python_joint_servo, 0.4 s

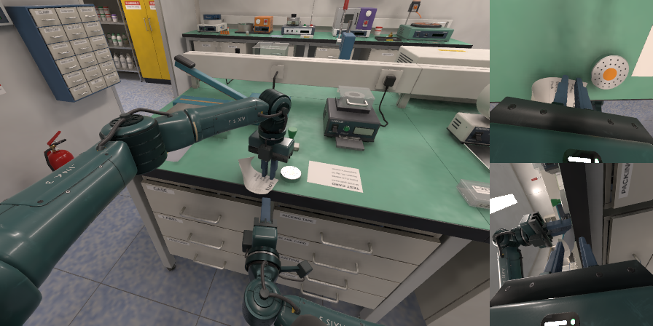R joints 35 11 -85 103 -53 -79 -5, 458 62 856, 99 15 -1, 0 -1 -100, 30. L joints 84 12 -85 57 -97 90 31, 582 76 863, 0 -1 -100, -24 -97 1, 13. Torso joints 327. Head 15 38. Camera 111 22 1267, 76 20 -61, 26 -97 0
right.servo_j([0.606, 0.190, -1.482, 1.799, -0.924, -1.377, -0.095])
right.gripper.move(0.030)
left.servo_j([1.467, 0.215, -1.479, 1.002, -1.688, 1.566, 0.536])
left.gripper.move(0.013)
torso.move(0.327)
head.move(0.261, 0.664)

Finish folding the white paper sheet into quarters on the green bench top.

right.servo_j([0.717, 0.347, -1.435, 2.008, -0.563, -1.222, -0.322])
right.gripper.move(0.016)
left.servo_j([1.456, 0.217, -1.481, 0.996, -1.690, 1.555, 0.529])
left.gripper.move(0.014)
